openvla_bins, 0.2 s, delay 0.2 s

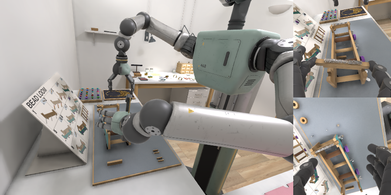R -139 -45 769, -8 93 37, 100 7 6, 99, tips 0 -59 145, 23 58 147, 0 58 147, -23 58 147. L -109 95 562, -37 8 92, 92 19 35, 100, tips 0 61 145, 23 -78 145, 0 -57 147, -23 -78 145. Camera 456, 9 -93 -37

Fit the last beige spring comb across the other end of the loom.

128 128 128 128 128 128 203 128 128 128 128 128 128 128 128 128 128 128 128 127 138 131 137 127 115 172 128 128 128 128 128 128 128 128 128 128 128 128
